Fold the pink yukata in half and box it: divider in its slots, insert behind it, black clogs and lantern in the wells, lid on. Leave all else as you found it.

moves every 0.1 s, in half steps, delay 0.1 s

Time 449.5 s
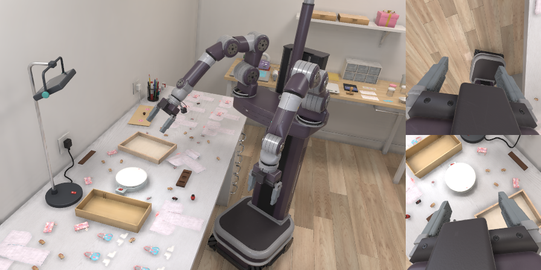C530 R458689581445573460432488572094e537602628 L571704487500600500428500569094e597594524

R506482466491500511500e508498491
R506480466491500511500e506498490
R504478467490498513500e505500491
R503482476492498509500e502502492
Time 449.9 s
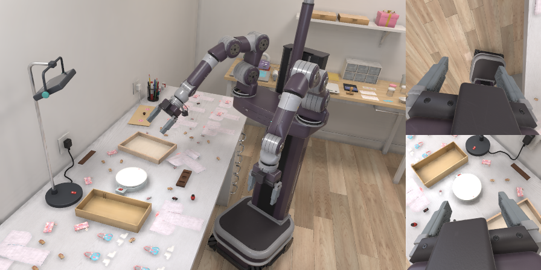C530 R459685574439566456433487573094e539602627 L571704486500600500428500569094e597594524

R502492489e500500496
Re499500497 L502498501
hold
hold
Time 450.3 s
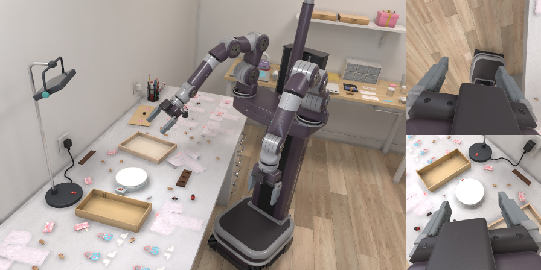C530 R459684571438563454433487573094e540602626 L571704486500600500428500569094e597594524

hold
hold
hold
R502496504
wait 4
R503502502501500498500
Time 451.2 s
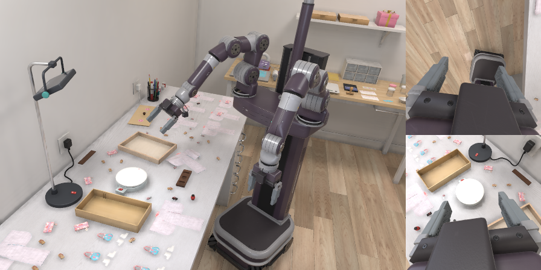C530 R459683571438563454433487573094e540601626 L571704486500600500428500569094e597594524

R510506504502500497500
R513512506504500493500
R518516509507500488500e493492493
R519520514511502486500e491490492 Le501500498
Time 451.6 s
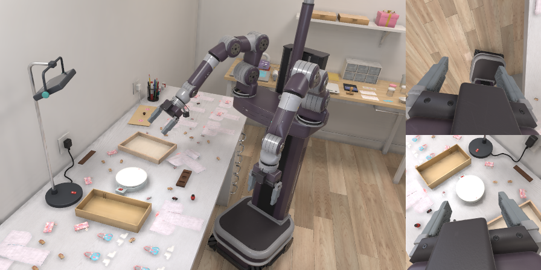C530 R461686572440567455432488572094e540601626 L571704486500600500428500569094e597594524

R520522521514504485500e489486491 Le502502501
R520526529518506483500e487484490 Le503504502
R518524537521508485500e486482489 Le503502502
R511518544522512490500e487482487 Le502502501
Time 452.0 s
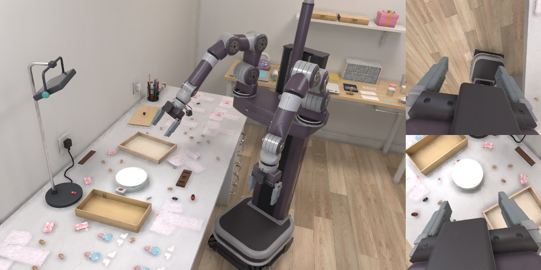C530 R465691577447578465433487573094e538598624 L571704486500600500428500569094e598594524

R503510549524514496500e485480486 Le502502501
R492500551525516501500e483478485 Le502502501
R481490550523518509500
R469476542519516519500
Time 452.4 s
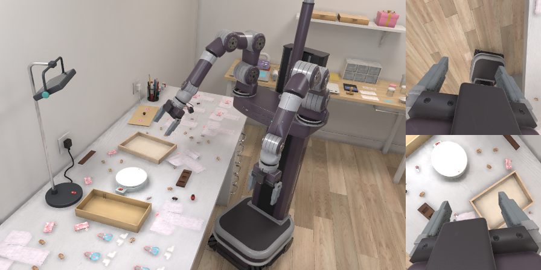C530 R464692587446583485441475577094e535594622 L571704486500600500428500569094e598594524

R463464529512514526500
R459452513505510531500
R456442494497504536500
R458438472487498537500 Le496496495
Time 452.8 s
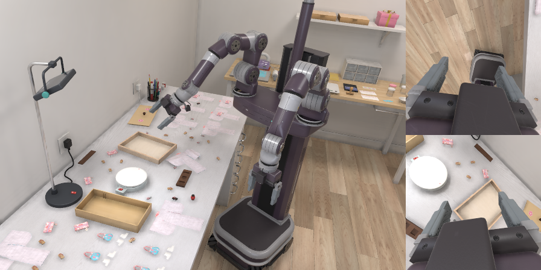C530 R456685592430572495454460579094e539597624 L571704486500600500428500569094e598594524

R465436453476490535500
R479438438470484531500
R495442424467478524500
R510448419463474518500
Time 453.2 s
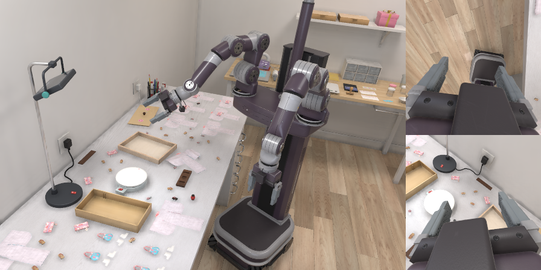C530 R449672581417551479457464583094e542600625 L571704486500600500428500569094e597594524

R522456418462470509500
R532462421463468503500
R538470430466470498500
R542476439471472494500
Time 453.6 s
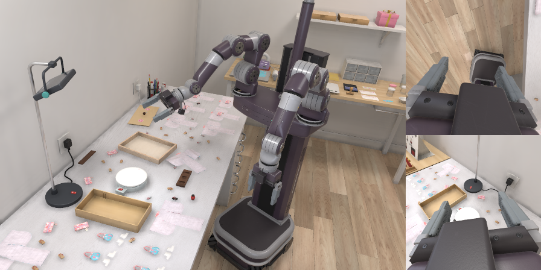C530 R454663564421537451442483579094e543599625 L571704486500600500428500569094e597594524

R542482451476476493500
R535488465483480494500
R526492476487486494500
R516496486493492496500
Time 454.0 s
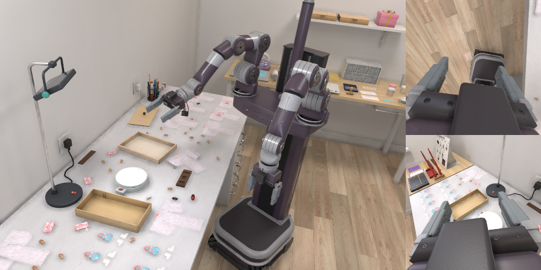C530 R461660555431532435431497572094e544599626 L571704486500600500428500569094e597594524

hold
hold
hold
R503500502502498501500
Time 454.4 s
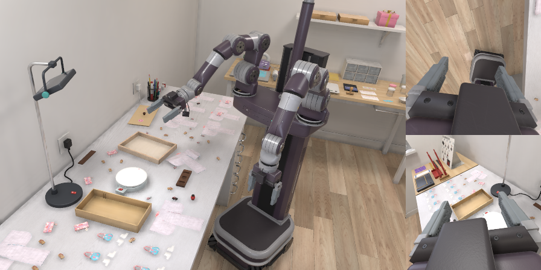C530 R463660553434531432428500570094e544598625 L571704486500600500428500569094e597594524

R509510496509494501500e493496493
R520530486521490504500e491494485 Le499498497
R535552477537482509500
R552572473552474511500
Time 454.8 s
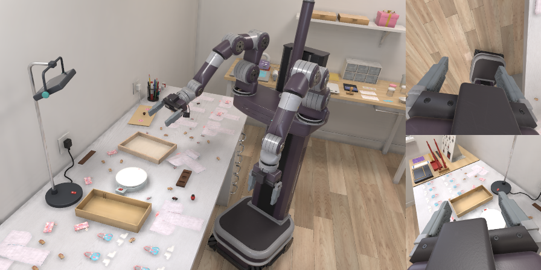C530 R466664551437537432424491565094e543597624 L571704487500600500428500569094e597593523

R568586469563462513500
R588598472570452512500
R604608479579440513500
R619610489582426512500
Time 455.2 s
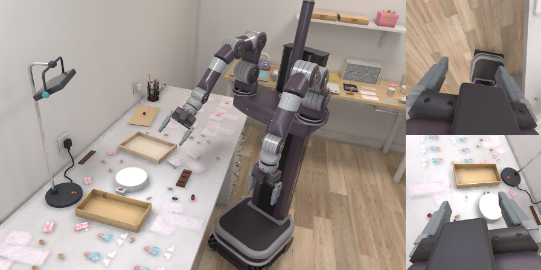C530 R481684544452564439413460527094e543600618 L571704486500600500428500569094e597593524

R630608502580416511500
R636604515575410508500
R635592529569408502500
R632580541563410496500e506502422 Le498502499
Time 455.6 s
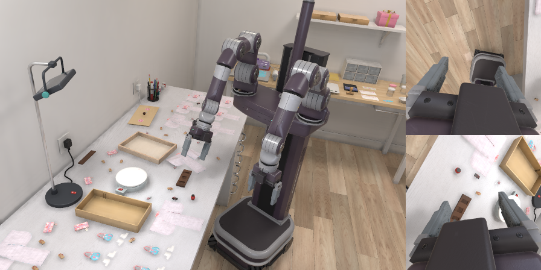C530 R508707545477590463425459447094e542598603 L571704486500600500428500569094e597593524

R618564549552416492500e524522454 Le500502500
R624554555549414485500e527522456 Le502502501
R604540549539426486500e521516454 Le502502501
R564526537525450490500e515514467
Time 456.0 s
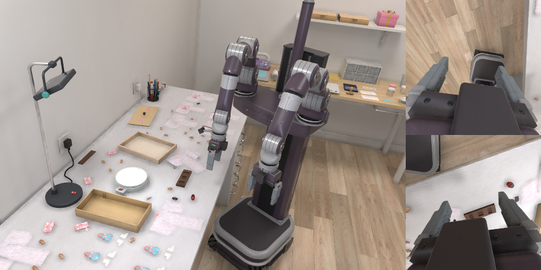C530 R531719554495599491469490405094e545599590 L571704486500600500428500569094e597593524

R534512521514472492500e506508483
R514504511508488495500
hold
hold
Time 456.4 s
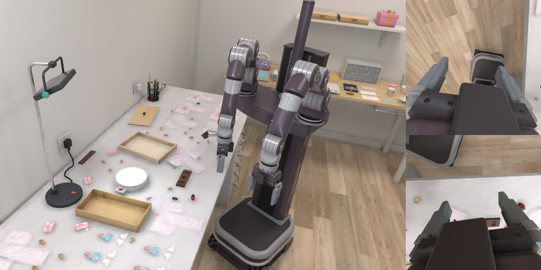C530 R538722558500600501487501401094e547601585 L571704486500600500428500569094e597593524

hold
hold
hold
L500500507500502500500
R501500503500500500496 L501502514500504500496
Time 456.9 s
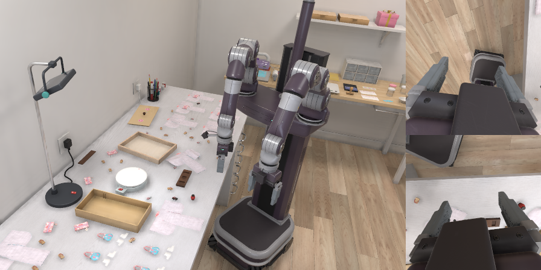C530 R538722558500600500487500401094e547601585 L571704486500600500428500569094e597593524

L502504524500508500500
R501498503500500500496 L502506534500512500495e500498516
L501508545500516500500
R501498503498500499494 L501510552500520500494
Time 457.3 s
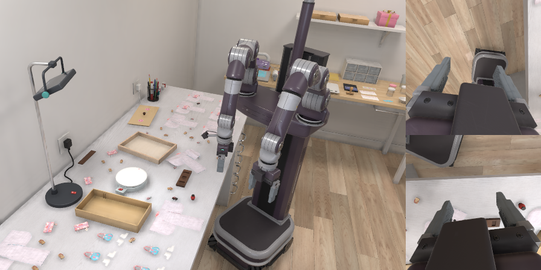C530 R538722558500600501487501401086e547601585 L572706492500600500433500574086e597593525

L502512558500524500500
R501500503500500500494 L501516564500526500494
L502518569500526500500
R502498501499500502493 L503516572500528500493
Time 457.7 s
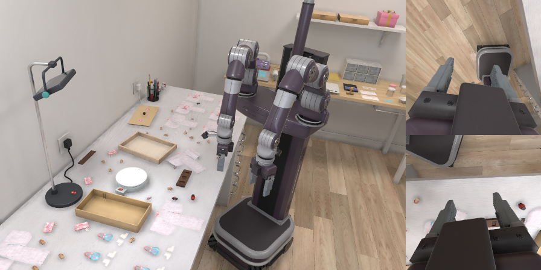C530 R538722558501600500487500401074e547601586 L572709504500600499447500585074e595591530

L504516578500530500500
R501498503500500500493 L503518579502530501493
L502518577502530501500
R499498502500500500494 L502518577500530500494
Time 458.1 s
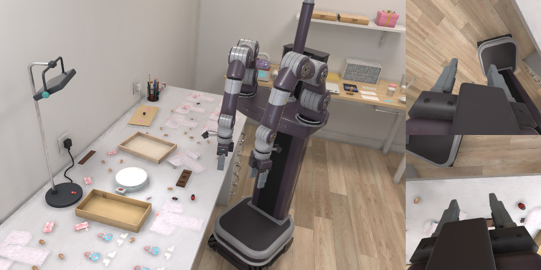C530 R538722558500600500487500401060e547601586 L572713520500600499467500594060e591590537

L502518577500530500500
R502498501500500500494 L502518577502530501494
L505518573502528501500
R502498501500500500496 L504518566501526498496
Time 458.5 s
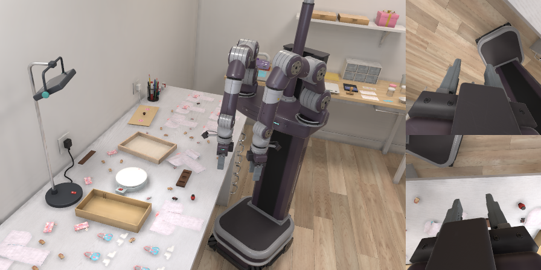C530 R538722558500600500487500401048e547601586 L573717536500600500489500599048e586592544

L503514560500524500500
R499500502500500500497e498500499 L503512553500520500497e489512538
L502510546500516500500
L503508537500514500500
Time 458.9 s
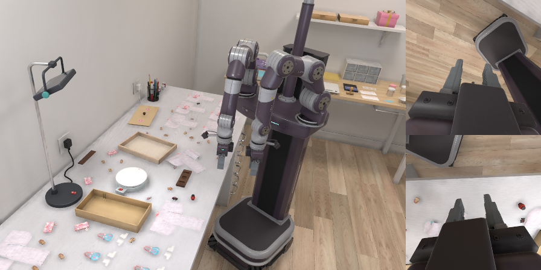C530 R538722558500600500487500401041e547601586 L573721549500600500506500600041e582594552

L502506524500510500500
R502498501 L502504515500506500500
L502502508
R502498501500500500503 L502500504500502500503
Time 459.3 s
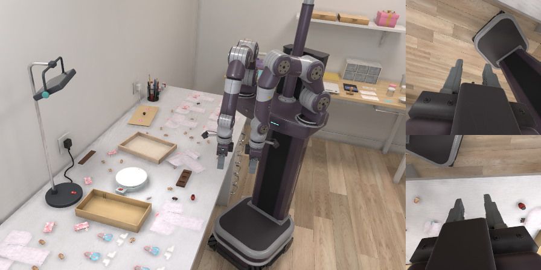C530 R538722558500600500487500401041e547601586 L573722553500600500513500599041e580595556

hold
R502498501500500500496 L502498501500500500496
hold
hold
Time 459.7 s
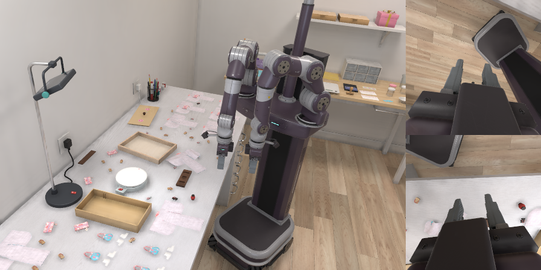C530 R538722558500600501487501401040e547601586 L574722554500600500513500599040e580595556

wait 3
L501498503
hold
hold
L502498501
hold
hold
B505501499
B514503497
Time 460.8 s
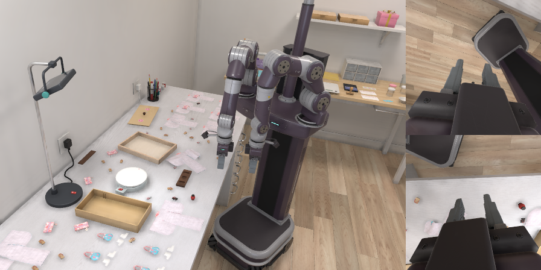C530 R538722558500600500487501401040e547601586 L574722554500600500513500599040e580595556

B525505494
R496502495500500500500 B534507492
B543508491
B550510489
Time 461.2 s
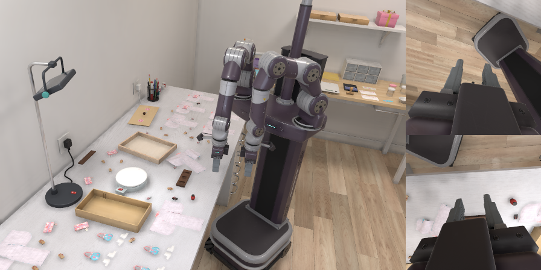C530 R530722550500600500485500401040e541601578 L566722545500600500515500599040e574595548

R500500500 B557511487
B562512486
B565512486
B565512485
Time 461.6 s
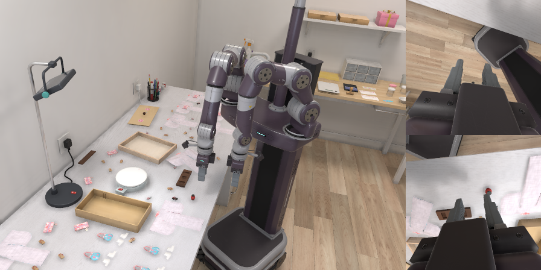C530 R514722532500600500481500402040e527601561 L549722525500600500519500598040e558595530

B565512485
B564512486
B560512487
B554511488
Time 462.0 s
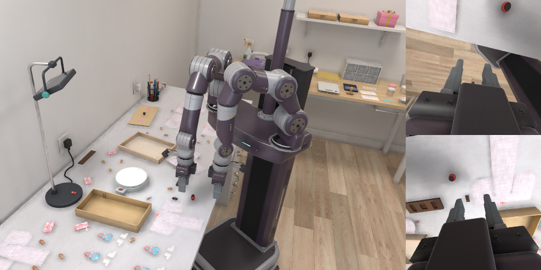C530 R494722512500600500477500403040e509601541 L529722504500600500523500597040e539595509

B547509489
B539508491
B530506493
B520504495
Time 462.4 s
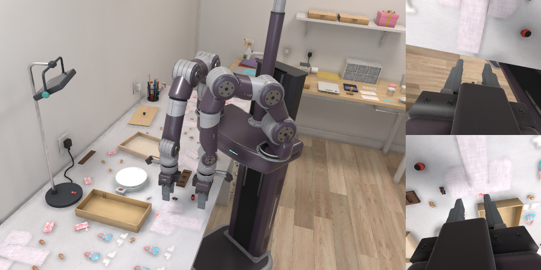C530 R480722499500600500474500403040e495601527 L515722490500600500526500597040e524595494

B510502498
hold
hold
hold
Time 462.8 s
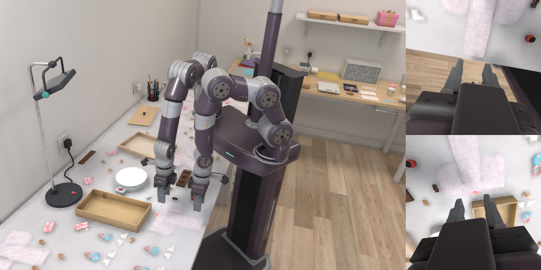C530 R478722497500600500473500404040e491601523 L513722488500600500526500596040e520595490

hold
R498506499 L498506499
R499512502 L502512501
R501520503e499508497 L503522502e477522495
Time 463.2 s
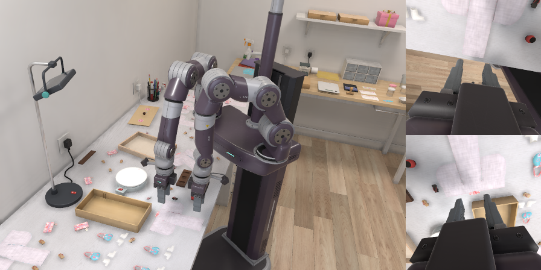C530 R478723497500600500473500404040e491602523 L513723488500600500526500596040e519596489

R499528502e493526489 L501530503
R497538501 L499538502
R496544502 L500542500
R498544503 L502544501500502500500
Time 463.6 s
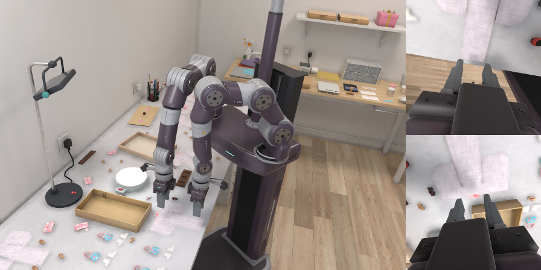C530 R477730497500600500473501404040e489607521 L513730488500600500526500596040e515602488

R498544503 L501544503
R498542503500502500500 L501542503
R496540502 L499540502
R497532501 L500532500
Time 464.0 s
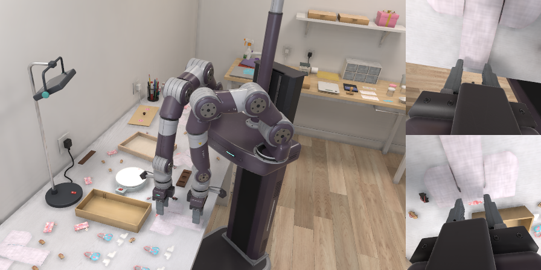C530 R476740498501600501473501404040e487616518 L512740488501600500527500596040e511612488

R499524502 L502522501
R501516503 L502514501
R502510501 L502512501
R502508501 L500508500
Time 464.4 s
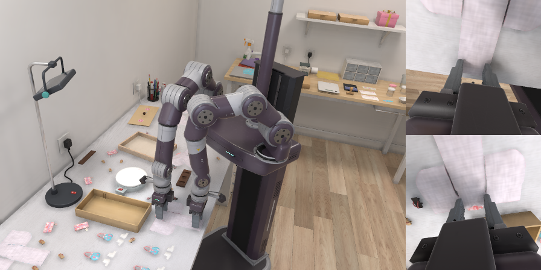C530 R476745498501600501473501404040e486621517 L512745488500600500527500596040e509618487

R502508501 L502506501
R500506500 L502506501
R502504501 L502506501
R502504501
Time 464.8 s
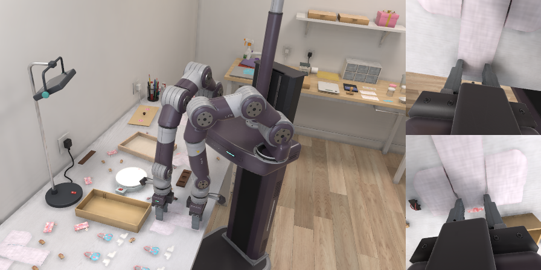C530 R476747498500600500473500404040e486623516 L512747488500600500527500596040e509620487

R502504501 L500504500
hold
hold
R502504501500500500496 L500504500500500500497
hold
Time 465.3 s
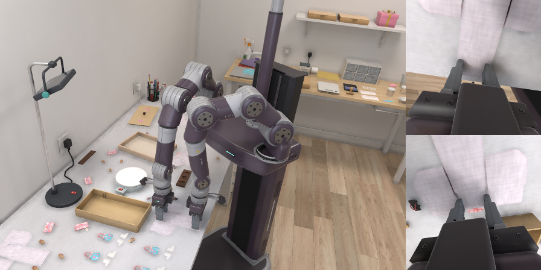C530 R476747498500600500472500404040e486623516 L512747488500600500527500596040e508620487

L500504500500500500497
hold
R501504503500500500496 L500504500497500501497
hold
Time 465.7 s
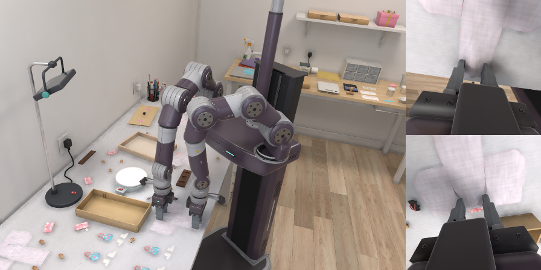C530 R476747498500600500472500404036e486623516 L512747488501600501527499596034e508620487

hold
R503504502502500501497 L502504501500500500500
R503504502502500501496 L502504501500500500496
hold
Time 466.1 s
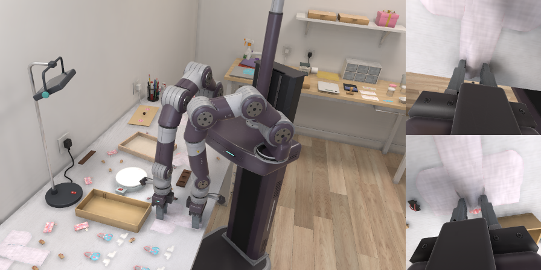C530 R476747497500600500472500404030e486623516 L512747488501600500527500596032e508620487

R501504503500500500497
hold
R502504504500500500497 L500504500500500500496
hold
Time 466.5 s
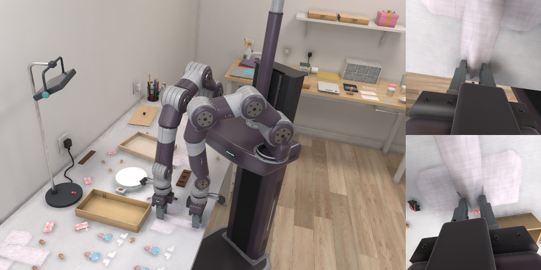C530 R476747497500600500472500404026e486623516 L512747488501600500527500596028e508620487

hold
hold
R501504503503500499497 L500504500499500502496
hold
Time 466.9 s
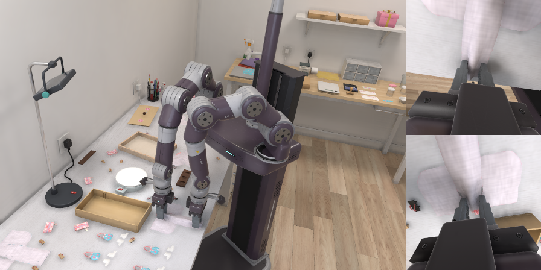C530 R476747497500600499472499404023e486623516 L512747488501600501527499596024e508620487

R501504503500500500497 L502504501500500500497
hold
R502504504500500500497 L502504501498500499497
hold
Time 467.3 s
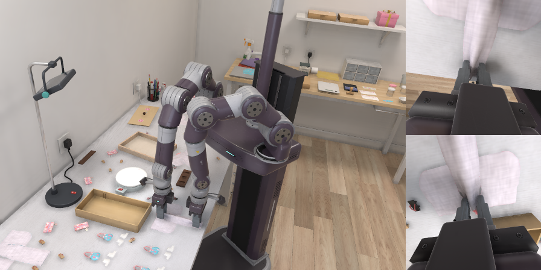C530 R476747497500600500472500404018e486623516 L512747488500600501528499596018e509620487

R502504504502500501496 L502504501499500502497
hold
L500504500500500500497
hold
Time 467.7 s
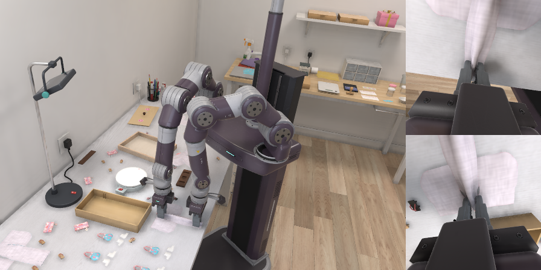C530 R476747497500600500472500404012e486623516 L512747488500600500528500596013e509620487

hold
R501504503500500500497 L502504501500500500497
R501504503500500500505
hold
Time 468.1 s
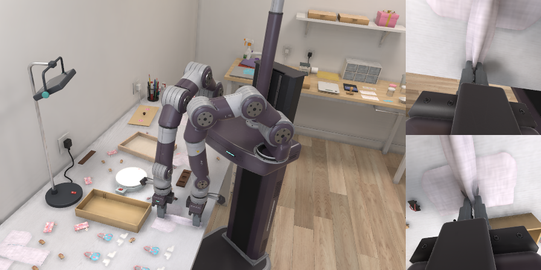C530 R476747497500600500472500404009e486623516 L512746488500600500528499596008e508620487

R502504504502498501490
R502504504502498501497
hold
hold
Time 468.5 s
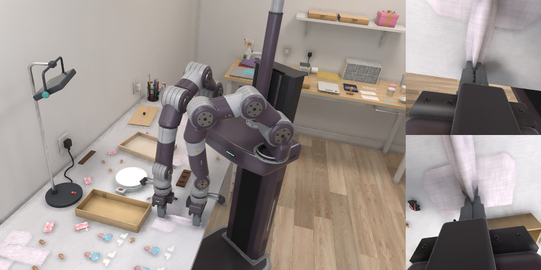C530 R476747497500600500473500404006e486623516 L512746488500600501528499596008e509620487

hold
R502504504500500500490
hold
hold
hold
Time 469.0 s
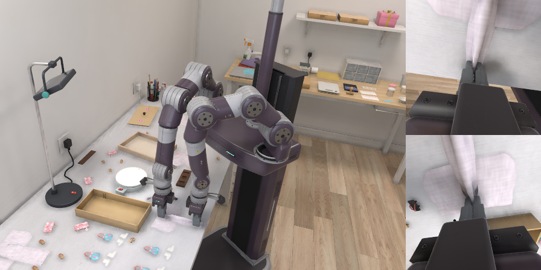C530 R476747497500600500473500404005e486623516 L512746488501600501528499596008e509620487

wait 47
R501502503 L503502499
R501498503 L503498499
R502492504 L502494501
R502486504 L502488501
R501478503 L502480501
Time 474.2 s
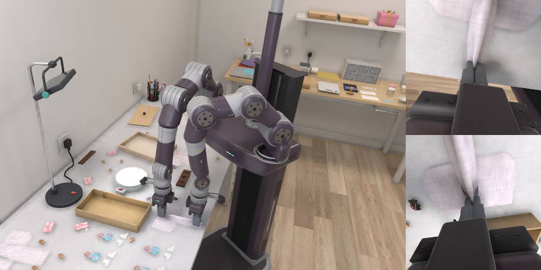C530 R476746498500600500473500404005e486622516 L512746488500600501528499596006e509619487

R502474501 L503474502
R502470501 L503470502
R500468500 L502468501
R500466500 L500466500
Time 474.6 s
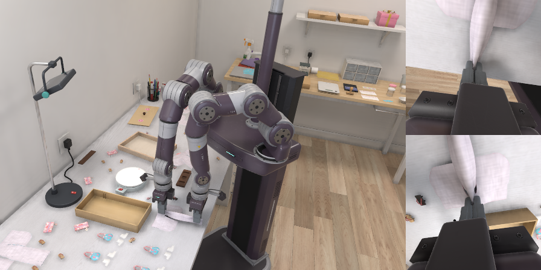C530 R476741498500600500473500404005e487617518 L512741488500600500528500596006e510614488

R500464500 L500464500
R501462503 L500462500
R501460503 L502460501
R502460501 L502460501
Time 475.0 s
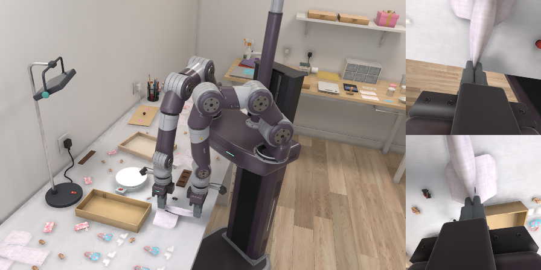C530 R476733498500600500473500404005e488611520 L512733488500600500528500596006e513606488

R500460500 L502462501
R502462501 L502464501
R502464501 L500464500
R502466501 L502466501
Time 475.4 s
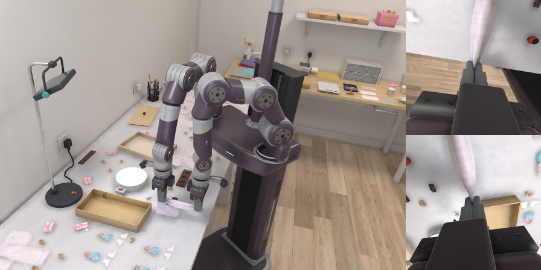C530 R476726498500600500473500404005e489603522 L512726488500600500528500596006e517598489

R500466500 L502468501
R500470500 L502472501
R500472500 L502474501
R502478501 L502478501e517482503
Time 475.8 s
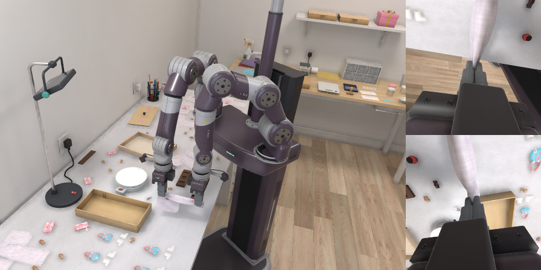C530 R476718498500600500473500404005e491598525 L512718488500600500528500596006e520591490

R501482503e501496505 L502482501e520486505
R502486501e499496502 L502486501e517490503
R502490501 L502490501
R502496501
